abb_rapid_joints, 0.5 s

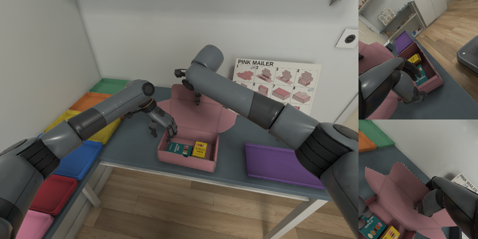R joints 76 23 -60 71 49 -78 56, 709 24 1001, -8 -1 -100, 99 6 -8, 0, tips 18 40 123, 24 54 125, 6 52 124, -13 50 119. L joints 50 45 -42 82 92 -80 -58, 607 158 877, 1 9 -100, 6 99 9, 40, tips 17 -18 123, 26 -75 125, 6 -75 125, -15 -75 121. Torso joints 639. Base. Head 9 41. Camera 133 13 1402, 74 11 -66, 15 -99 0
T_ROB_R: MoveAbsJ [75.9,23.4,-59.8,70.7,48.9,-78.1,56.3], vmax, fine, tool0;
T_ROB_R: g_MoveTo 0.0;
T_ROB_R: Set_thumb [17.5,39.6,122.7];
T_ROB_R: Set_index [24.1,53.6,125.0];
T_ROB_R: Set_middle [5.6,51.6,123.6];
T_ROB_R: Set_ring [-12.9,50.0,118.8];
T_ROB_L: MoveAbsJ [50.3,45.0,-42.1,82.0,91.8,-79.9,-58.4], vmax, fine, tool0;
T_ROB_L: g_MoveTo 40.0;
T_ROB_L: Set_thumb [17.0,-18.2,123.3];
T_ROB_L: Set_index [26.0,-74.5,124.8];
T_ROB_L: Set_middle [5.6,-74.8,124.6];
T_ROB_L: Set_ring [-15.1,-75.2,121.2];
Set_torso [638.7];
Set_base [0.0,0.0,0.0];
Set_head [8.6,41.3];

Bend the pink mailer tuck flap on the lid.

T_ROB_R: MoveAbsJ [75.8,23.4,-59.9,70.5,49.0,-78.1,56.0], vmax, fine, tool0;
T_ROB_R: Set_thumb [18.7,65.9,110.0];
T_ROB_R: Set_index [23.1,36.8,117.7];
T_ROB_R: Set_middle [5.6,42.6,119.1];
T_ROB_R: Set_ring [-13.0,49.5,118.1];
T_ROB_L: MoveAbsJ [49.9,41.6,-43.5,75.6,90.9,-78.7,-64.8], vmax, fine, tool0;
T_ROB_L: g_MoveTo 31.5;
T_ROB_L: Set_thumb [17.5,-27.6,122.2];
T_ROB_L: Set_index [25.3,-67.9,123.8];
T_ROB_L: Set_middle [5.6,-72.1,124.6];
T_ROB_L: Set_ring [-15.0,-70.5,121.2];
Set_head [8.7,41.3];
